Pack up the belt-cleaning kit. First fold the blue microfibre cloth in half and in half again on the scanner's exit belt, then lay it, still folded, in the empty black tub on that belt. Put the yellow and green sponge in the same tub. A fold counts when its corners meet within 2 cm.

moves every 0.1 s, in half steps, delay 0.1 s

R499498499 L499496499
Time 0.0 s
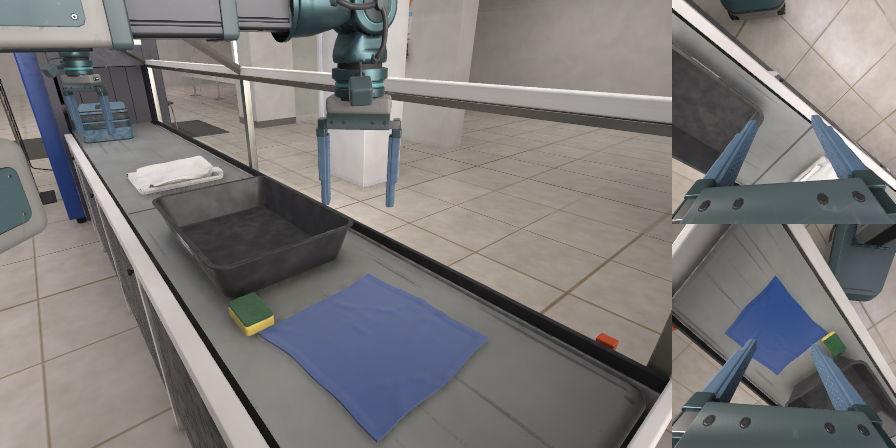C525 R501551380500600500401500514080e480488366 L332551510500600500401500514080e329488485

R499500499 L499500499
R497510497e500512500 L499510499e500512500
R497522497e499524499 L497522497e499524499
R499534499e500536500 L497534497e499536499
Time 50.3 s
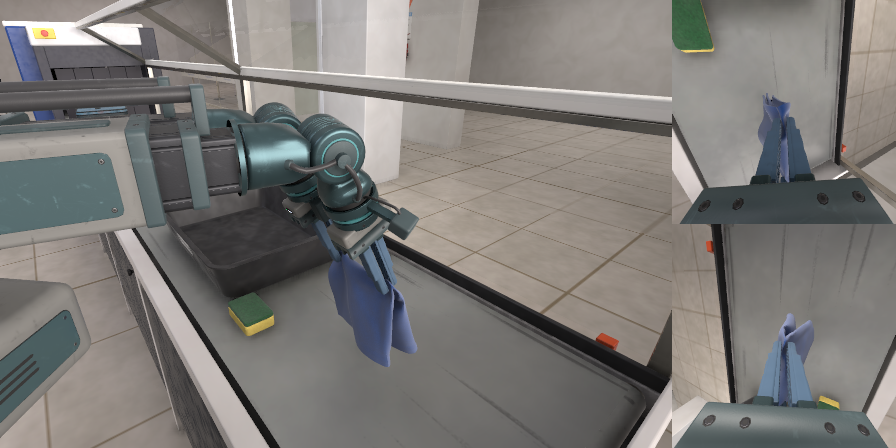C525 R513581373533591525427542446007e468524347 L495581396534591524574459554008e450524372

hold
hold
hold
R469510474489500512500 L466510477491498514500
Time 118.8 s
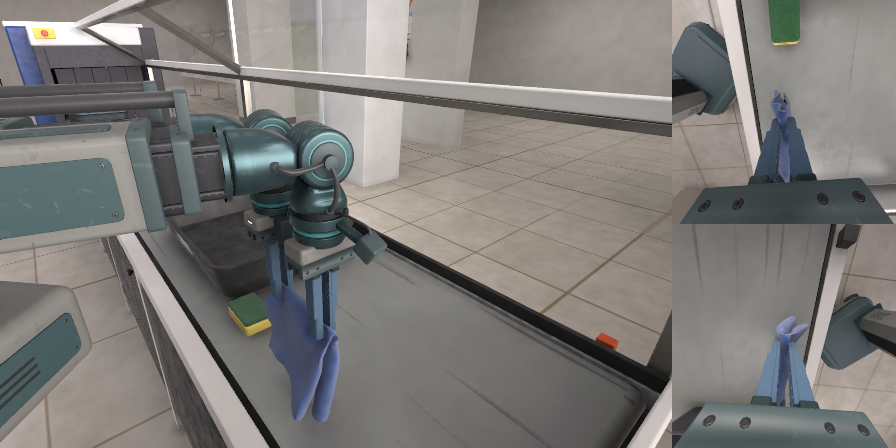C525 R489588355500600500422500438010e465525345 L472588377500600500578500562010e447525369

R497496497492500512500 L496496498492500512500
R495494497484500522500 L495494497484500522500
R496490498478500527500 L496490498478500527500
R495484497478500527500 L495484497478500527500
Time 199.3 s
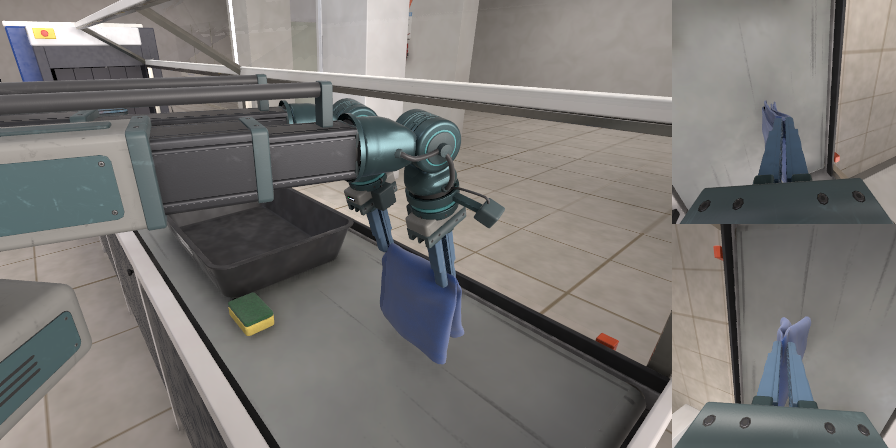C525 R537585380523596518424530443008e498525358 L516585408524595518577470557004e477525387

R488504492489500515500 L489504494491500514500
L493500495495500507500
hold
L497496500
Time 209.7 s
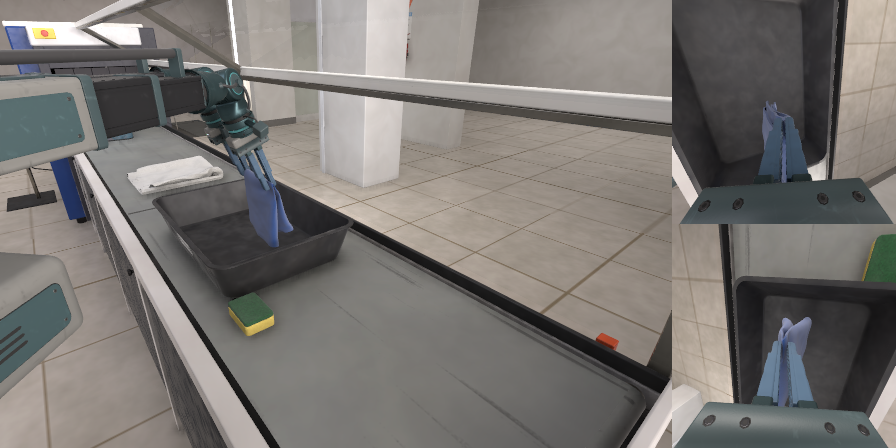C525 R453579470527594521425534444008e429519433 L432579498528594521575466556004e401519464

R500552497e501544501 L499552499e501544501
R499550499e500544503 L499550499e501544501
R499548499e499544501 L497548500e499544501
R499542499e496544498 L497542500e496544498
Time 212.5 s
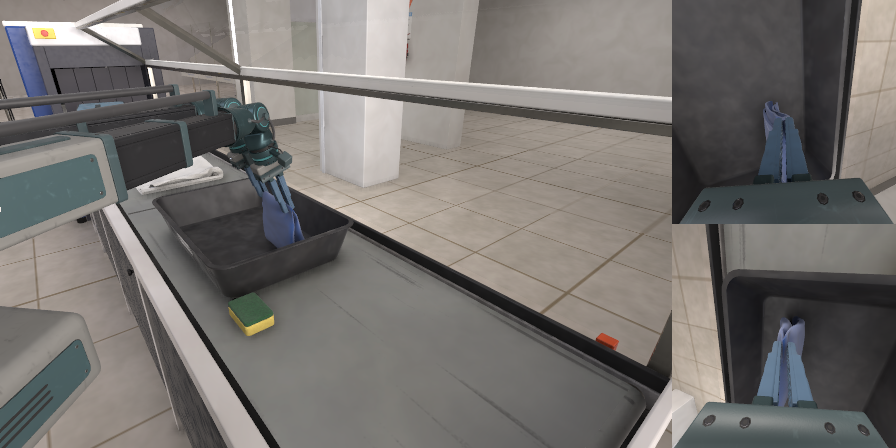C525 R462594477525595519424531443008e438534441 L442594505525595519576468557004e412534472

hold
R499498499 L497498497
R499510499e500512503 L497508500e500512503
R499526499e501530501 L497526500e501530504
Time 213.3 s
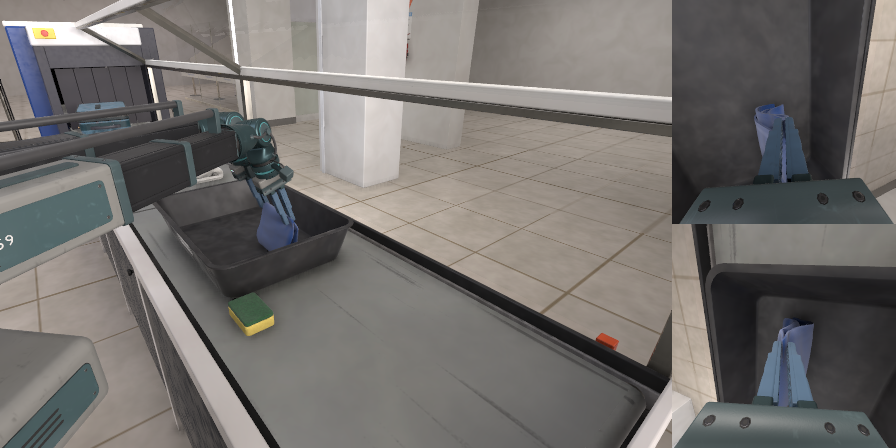C525 R462604477524595519424531443008e439542441 L442604505525595519576469557004e412542472

R499536499e497542500 L499536499e497542500
R499520499e497524500 L499520499e497524500
Re501506501 Le500506503
hold
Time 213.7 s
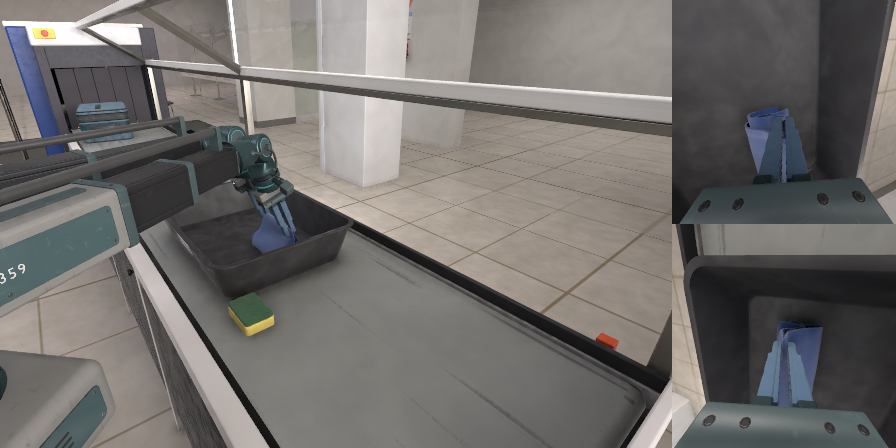C525 R462611477525595519424531443008e438551441 L442611505525595519576468557004e412551472

hold
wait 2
R478496482 L477496483
R457496466 L455496467
R447494458 L446494460
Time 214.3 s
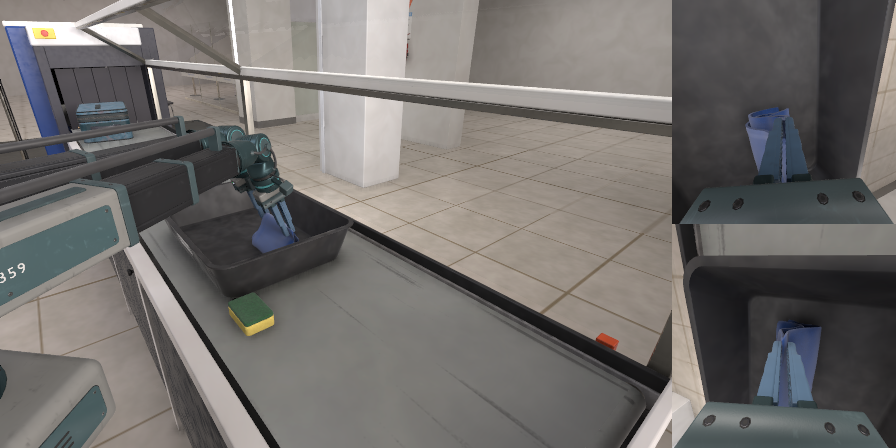C525 R459611475525595519424531443008e434551437 L439611503525595519576468557004e407551469

R450496461 L448494463
R461496471 L461496471
R473496478 L473496478
R487498488 L485498489
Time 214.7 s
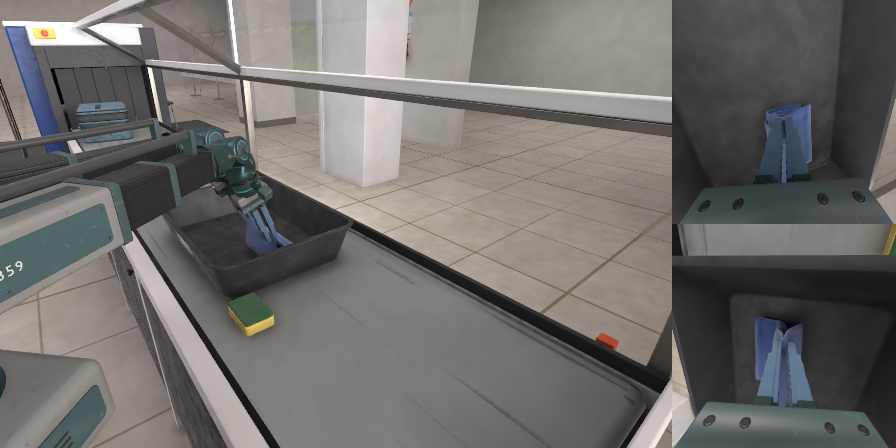C525 R450610468525595519424532443008e427551431 L429610496526595519575468557004e399551462

hold
hold
R499496499
hold
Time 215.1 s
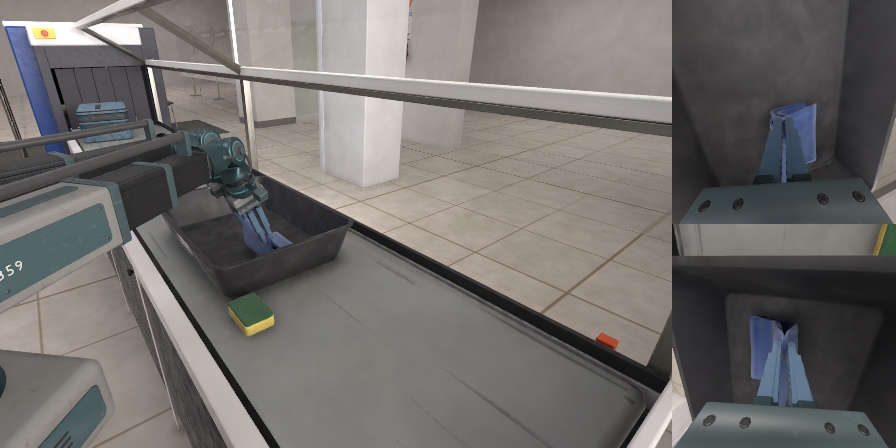C525 R449610467525595519424531443008e427551431 L428610495525595519576468557004e399551462

R499506499e501510501 L499506499e501510501
R499522499e503526503 L499522499e501526501
R499540499e503538503 L499540499e503538503
R499548499e504544504 L499548499e505544506
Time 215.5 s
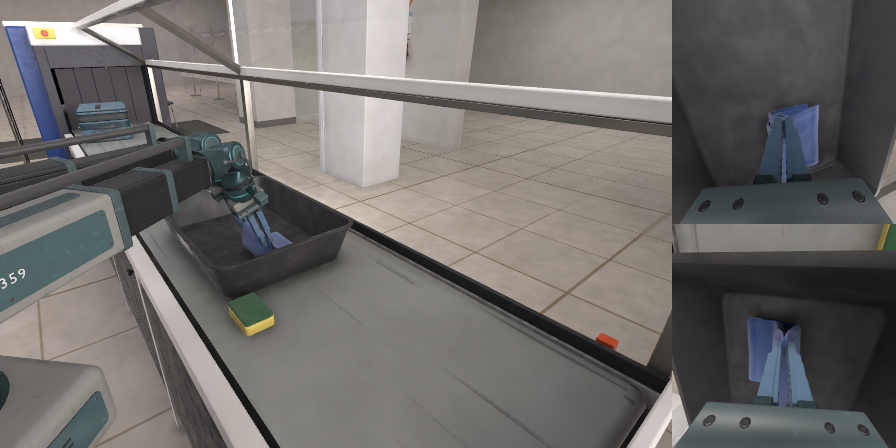C525 R449614467525595519424531443008e427553431 L428614495525595519576468557004e399553462

R500550497e505546506 L499550499e505546506
R500546497e503544503 L499546499e503544503
R499536499e500540500 L499536499e499540501
hold
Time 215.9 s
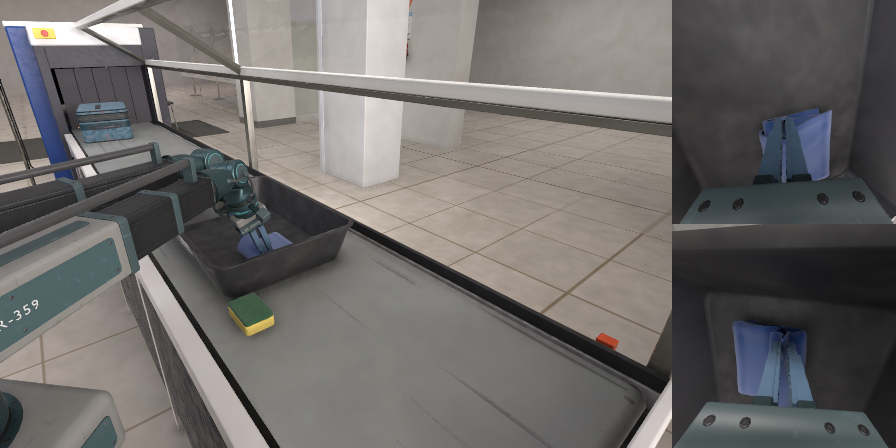C525 R449624467525595519424531443008e427563431 L428624495525595519576469557004e399563462

hold
hold
hold
R481500485497500503500 L480500486500500503500
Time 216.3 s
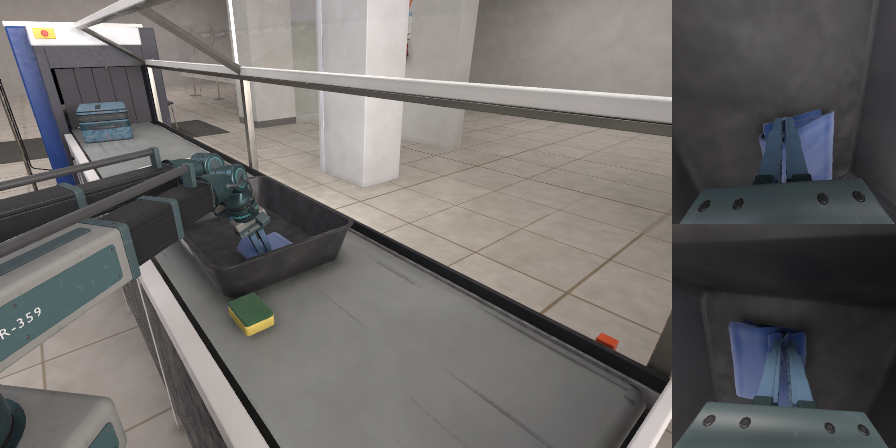C525 R449625467525595519424532443008e426566431 L428625495526595519576468557004e399566462

R464500471 L462500472498500504500
R454500463497500503500 L454500466498500504500
R455500465496500504500 L455500467
R465502472 L465500475497500503500
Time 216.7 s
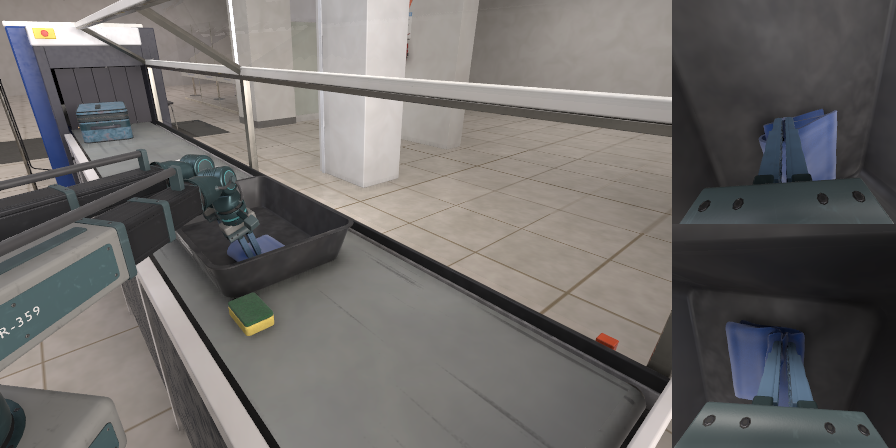C525 R441626461524595518424530442008e420566425 L420626489523596518576471557004e392566456

R476500479 L475500484
R485500486498500504500 L488500492
hold
L499498499501500501500
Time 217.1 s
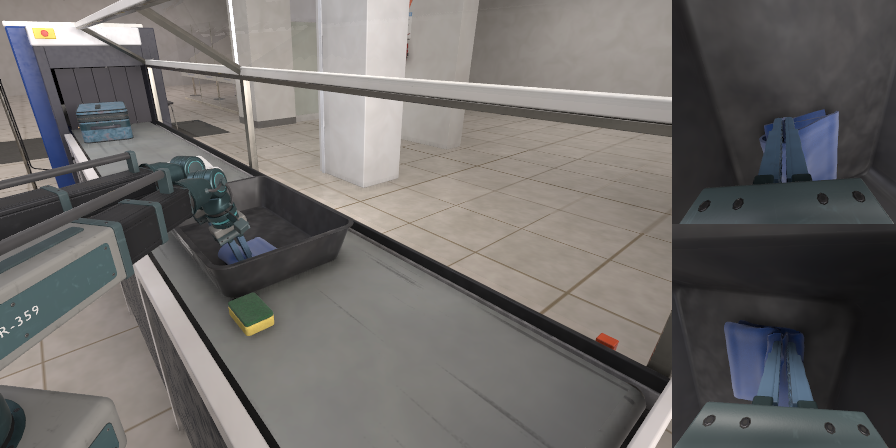C525 R438626459523596518424529442008e418566423 L417626487523596517576472558004e390566455

hold
hold
R499492496e501492504 L500490500e501492501
R499480496e501482504 L500480500e501482501
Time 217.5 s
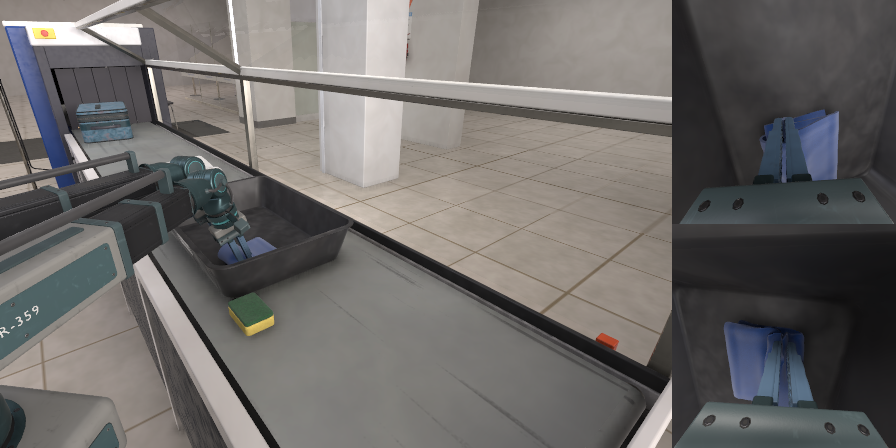C525 R438626459523596518424529442008e418566423 L417626487523596517577472558004e390566454

R499468496e501468504 L500466500e501468501
R500454497e500460503 L499454499e500460500
R500442497e496456501 L499442499e496456498
R499436499e493454498 L499436499e495454497
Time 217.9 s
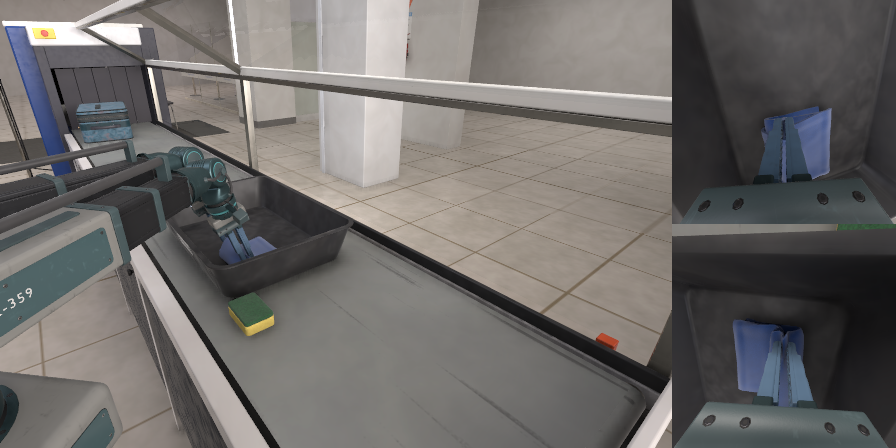C525 R438618459522596518424528442008e418557423 L417617487523596517577471558004e389557454

R499438499e494456500 L499438499e496456498
R499442499e499456501 L499442499e499456501
R499440499e499456501 L500440500e500456503
R499442499e499456501 L499442499e500456503
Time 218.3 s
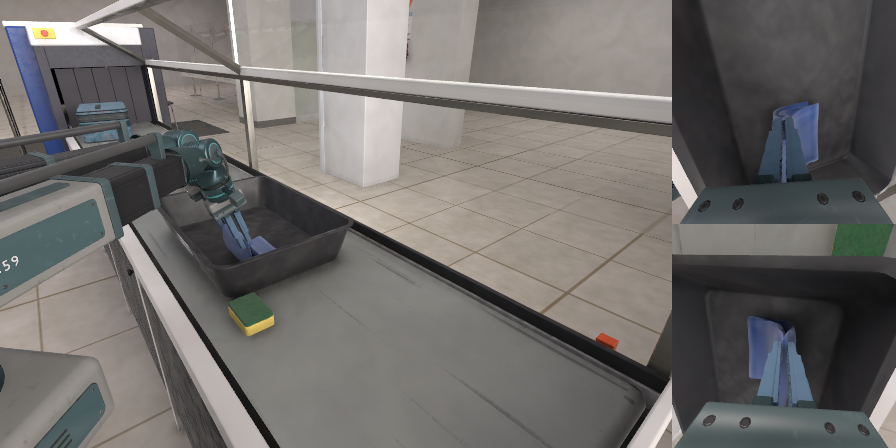C525 R438609459523596518424529442008e418550422 L417609487523596518576470557004e389550454

R500440497e499456501 L499440499e499456501
R500440497e499456501 L499440499e499456501
R499442499e499456501 L499442499e500456503
R499442499e498456504 L499442499e500456503
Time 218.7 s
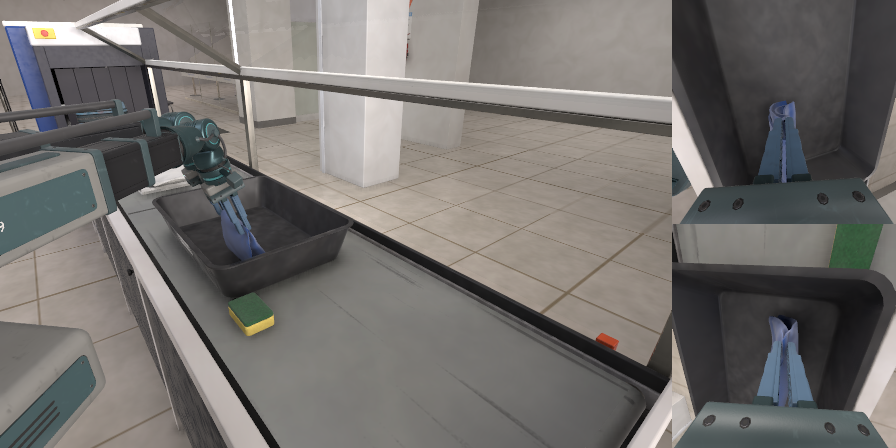C525 R438599459523596518424529442008e418540422 L417598487524595518576470557004e389540454

R499442499e499456501 L499442499e500456503
R500444497e500456503 L499444499e501456504
R500452497e502456506 L499452499e505456506
R499466499e502468506 L499466499e505468506
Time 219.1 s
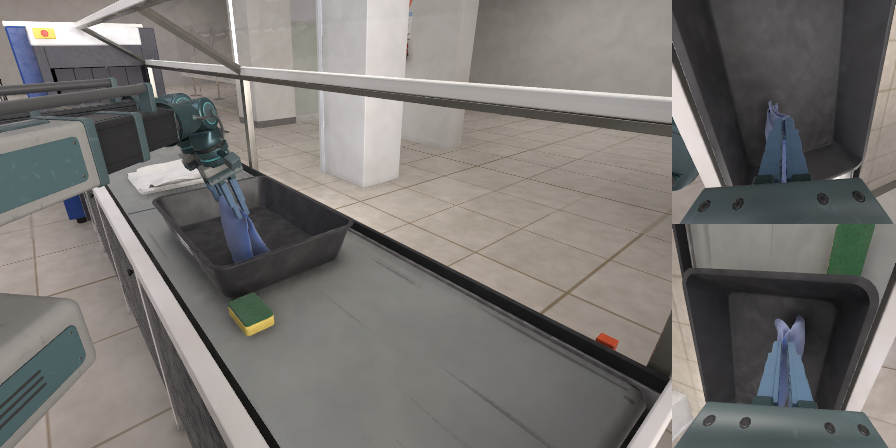C525 R438589459523596518424529442008e418530422 L417589487523596518576471558004e389530454

R499484499e501486504 L499484499e502486506
hold
hold
hold
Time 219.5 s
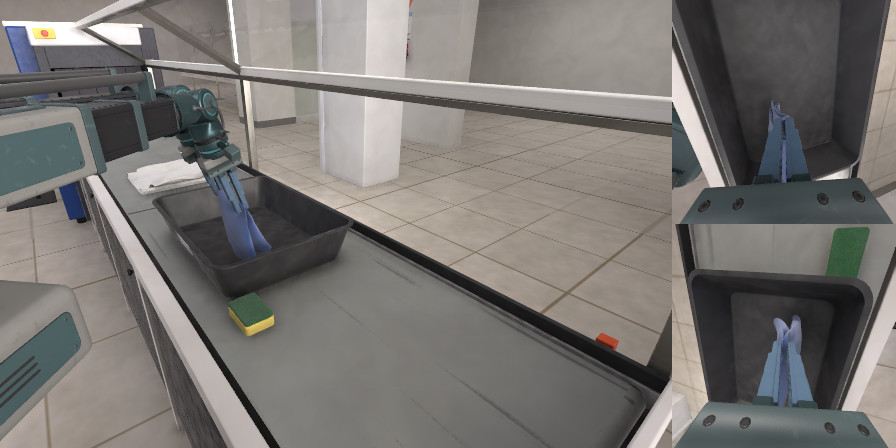C525 R438586459522596517423528442008e418525423 L417586487522596517577472558004e390525454

hold
hold
R520494514500500497500 L520494514501500499500
R542492530502500496500 L541494531503500497500
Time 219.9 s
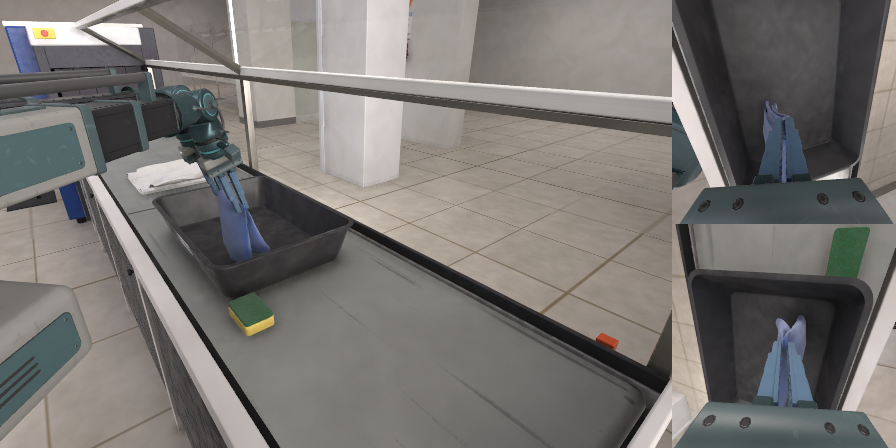C525 R439586460523596517424529442008e419525424 L418586488523596517577471558004e391525455

R552494537503502495500 L551494540504500496500
R550492536503502495500 L550492539503500495500
R549492537503500495500 L549492537503500495500
R550492536503500495500 L549490537503500495500
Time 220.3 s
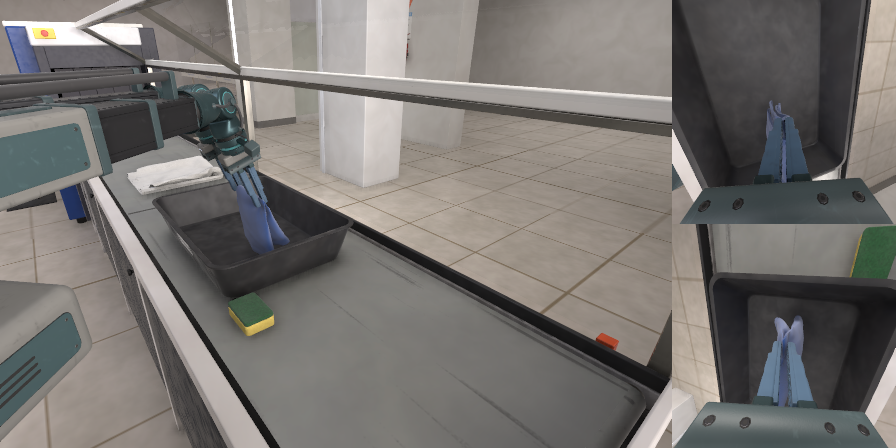C525 R449585467525595519424532443008e425525430 L428585495525595519576468557004e398525461

R550492536503500495500 L549492537506500495500
R550490536506500495500 L549490534506500495500
R550490536506500495500 L549490534504500496500
R547490536503500495500 L549490537503500495500
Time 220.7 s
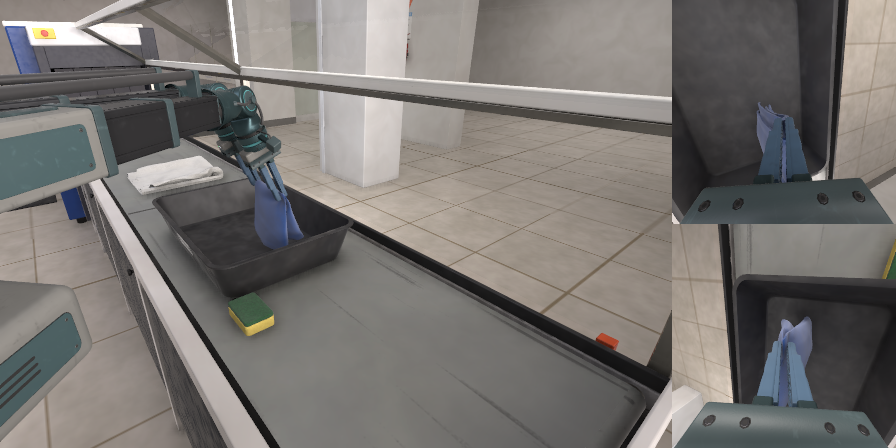C525 R460584475528593522425536444008e433526437 L439584503529593522575464556004e406526467

R549490537503500495500 L547490538503500495500
R547490536503500495500 L546490537503500495500
R537492526503500495500 L538490528504500496500
R524492519 L524492519503500497500
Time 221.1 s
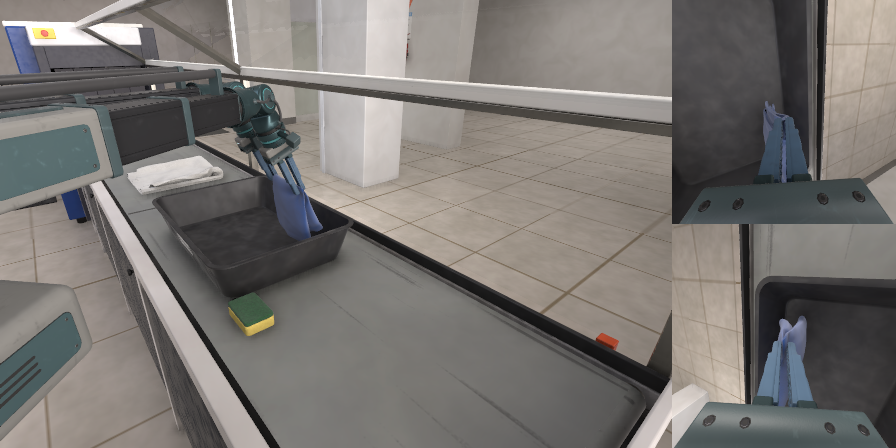C525 R471583483531592524427539445008e441525444 L450583512532592524573460555004e415525475

R512492508 L511492506
R503494500501500499500
L499494499
R497494497
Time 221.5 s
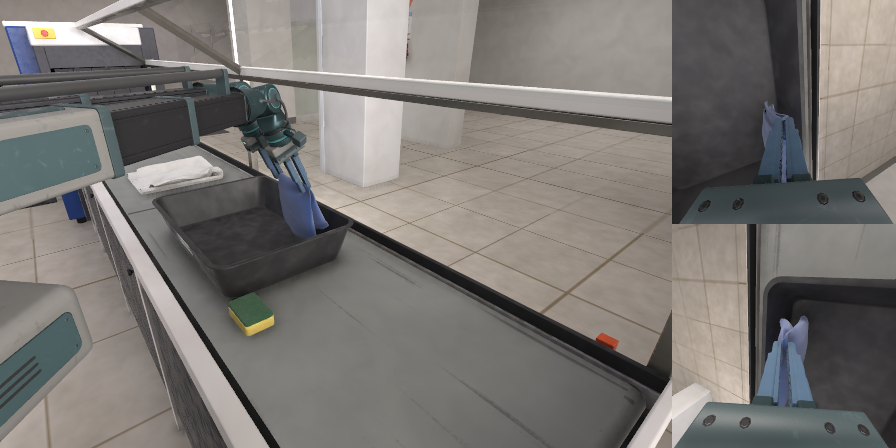C525 R473583485532591525427541445008e444525446 L452583513533591525573459555004e418525477

hold
hold
hold
R497494500 L496494498
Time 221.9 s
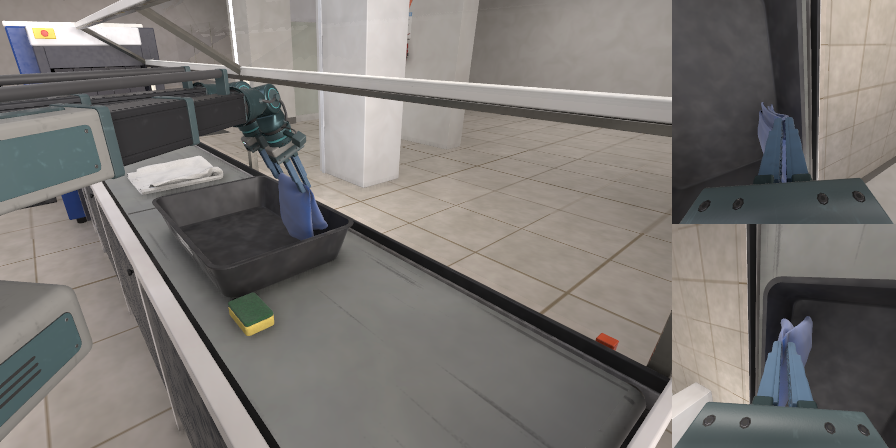C525 R473583485532591525427541445008e444525446 L452583513532591525573459555004e418525477

hold
hold
hold
hold
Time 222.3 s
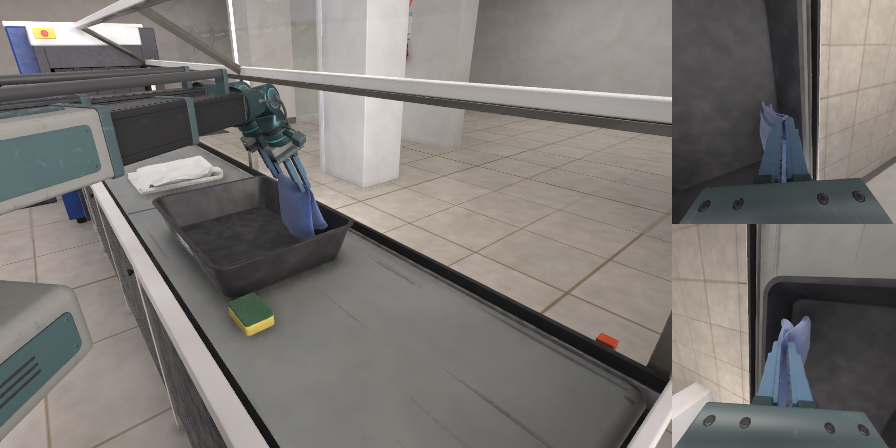C525 R473583485533591525427541445008e444525446 L452583513533591525573459555004e417525477

hold
hold
hold
hold
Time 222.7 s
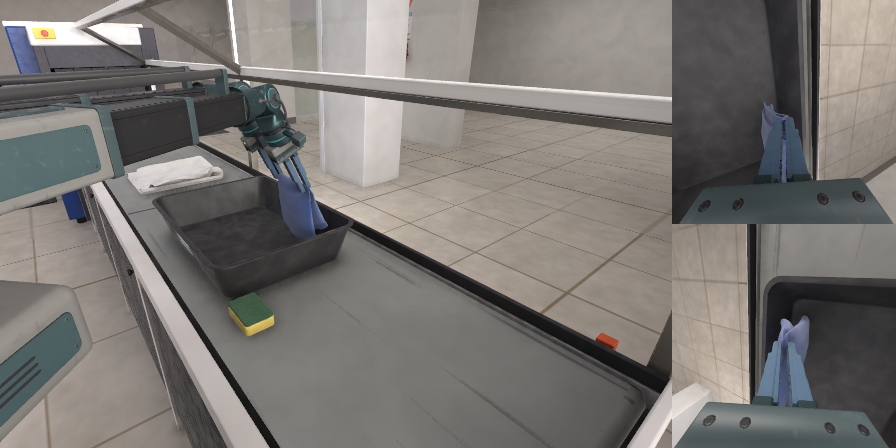C525 R473583485533591525427541445008e444525446 L452583513532591525573459555004e417525477

hold
hold
hold
hold
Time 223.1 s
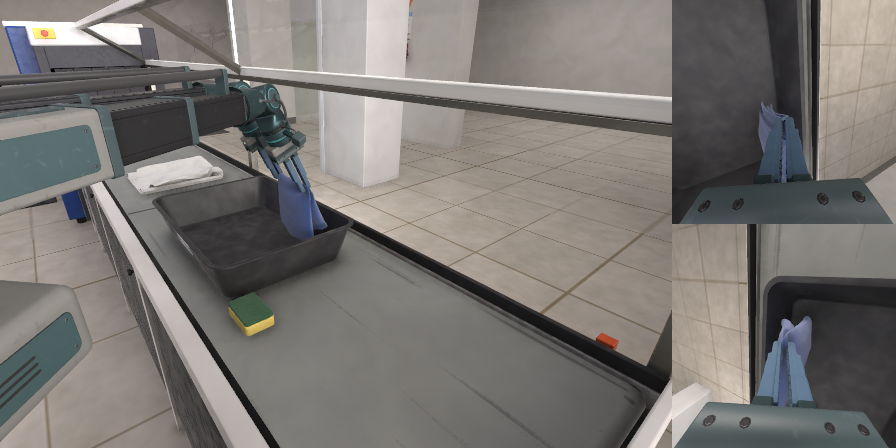C525 R473583485533591525427541445008e444525446 L452583513532591525573459555004e417525477

hold
hold
hold
hold
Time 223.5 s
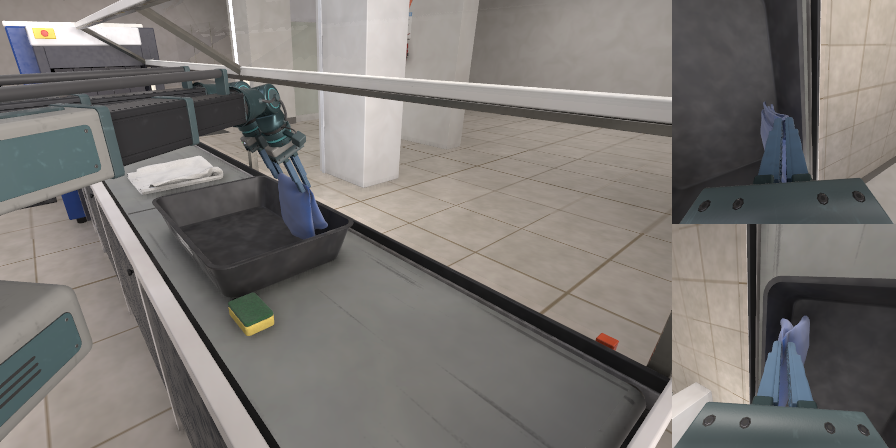C525 R473583485533591525427541445008e444525446 L452583513533591525573459555004e417525477

hold
hold
hold
hold
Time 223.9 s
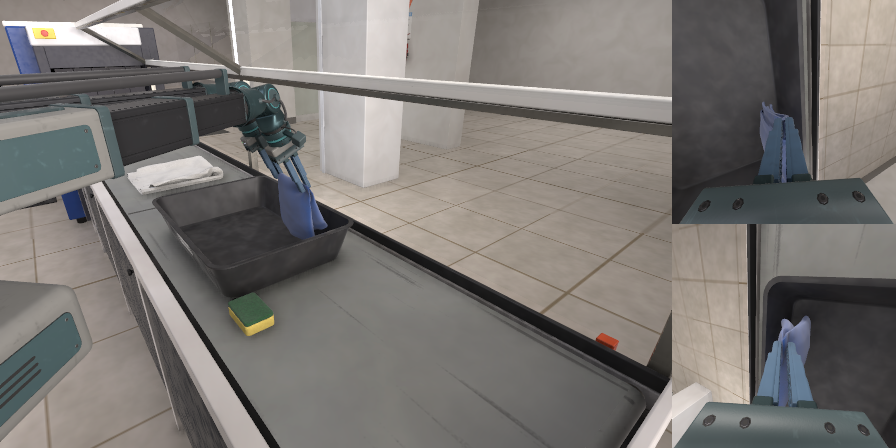C525 R473583485533591525427541445008e444525446 L452583513533591525573459555004e417525477

hold
hold
R499500499 L499498499
R499512499e501516501 L499512499e499516501
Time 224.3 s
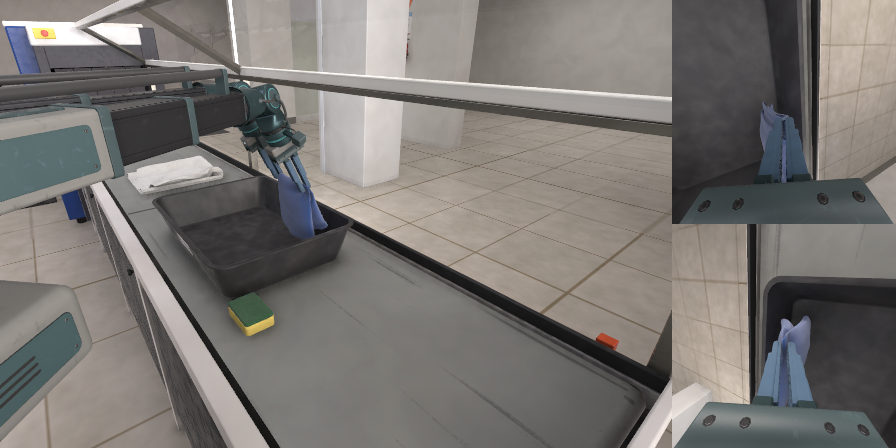C525 R473583485532591525427541445008e444526446 L452583513532591525573459555004e417526477

R499526499e500530500 L499526499e499530501
R499530499e500536500 L499530499e499536501
R499522499e499526501 L499522499e499526501
hold
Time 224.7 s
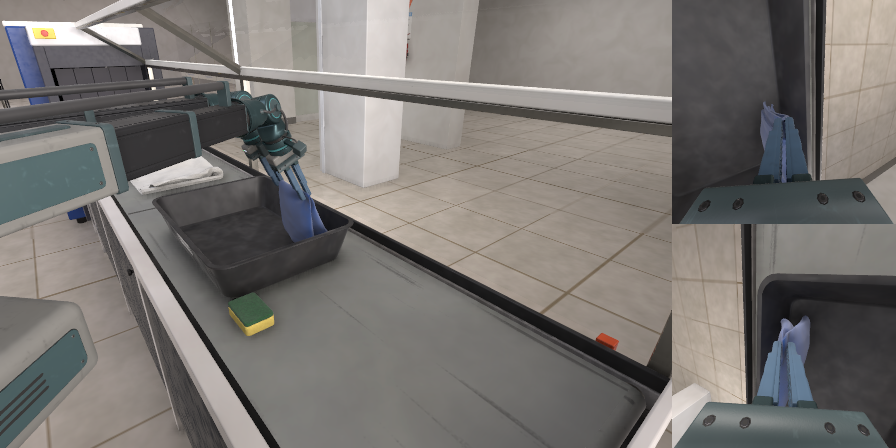C525 R473589486532591525427541445008e444531446 L452589513532591525573459555004e418531477

R497496497
hold
hold
hold
hold
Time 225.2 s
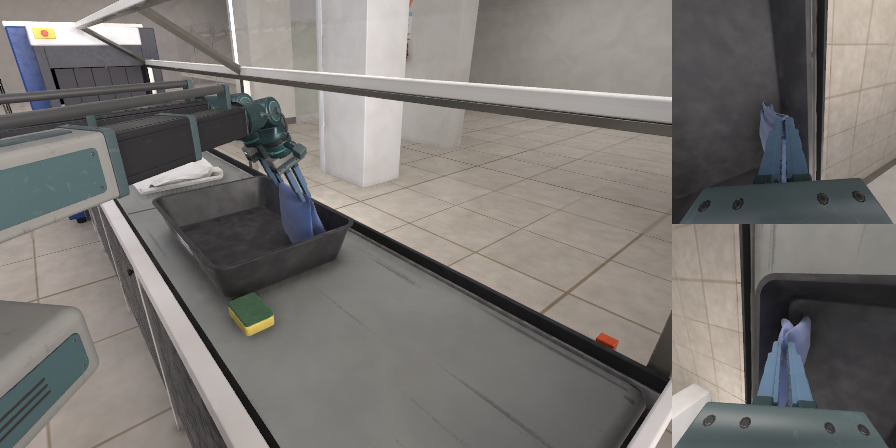C525 R473590485532591525427541445008e444532446 L452590513532591525573459555004e418532477

R478508482491500511500 L477508483491500511500
R458518468481500524500 L457518469483500523500
R459516469481500524500 L457516469483500523500
R470508478486500518500 L469508477486500518500
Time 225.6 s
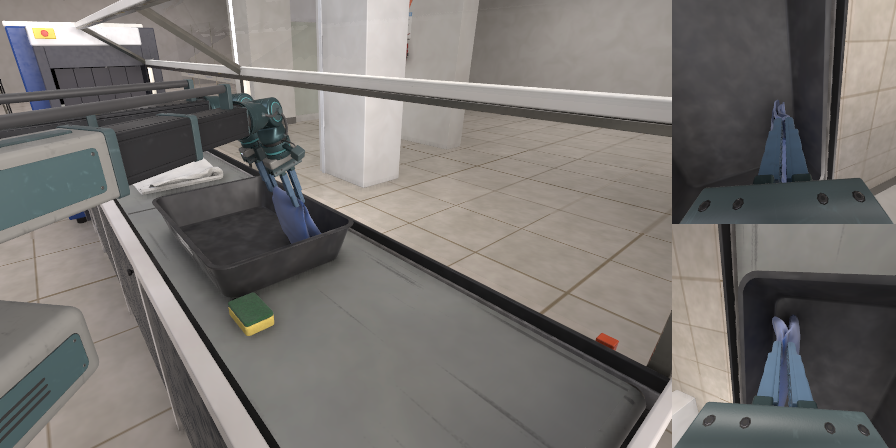C525 R468593481522596517423528442008e444532446 L447593509523596517577471557004e418532477

R482502486 L484502488
L493498495
hold
hold
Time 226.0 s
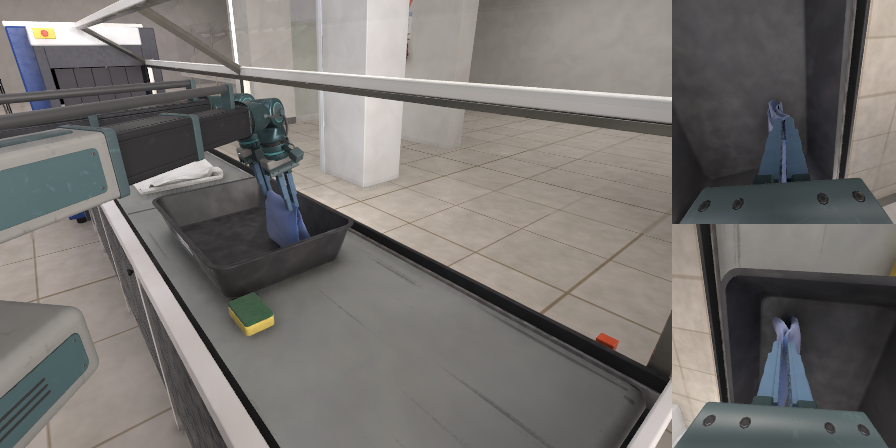C525 R465594479517598513422521441008e445532447 L444594507517598513578478559004e419532478

hold
R499500499 L499500499
R499510499e503516503 L499510499e503516503
R499528499e503530503 L499528499e503530503
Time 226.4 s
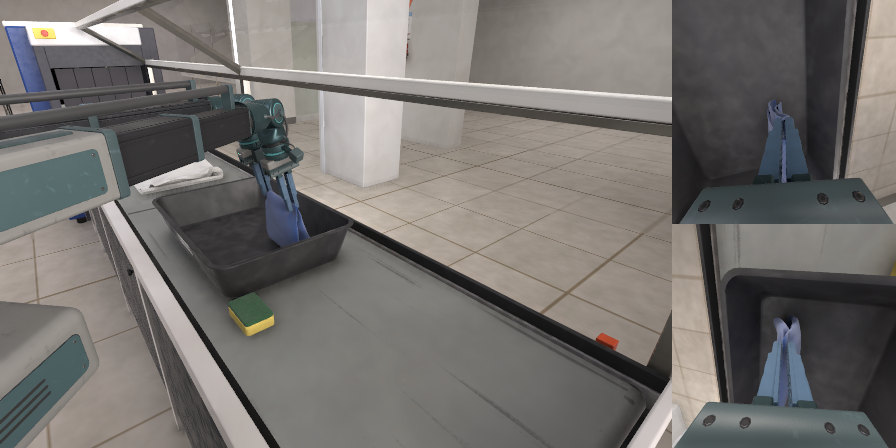C525 R465595479517598513422522441008e445533447 L444595507518598513578478559004e419533478

R499542499e504542504 L497542500e504542504
R499548499e504546504 L497548500e504546504
R499544499e503544503 L499544499e504544504
R499534499500500500500e501538501 L499534499500500500500e501538501
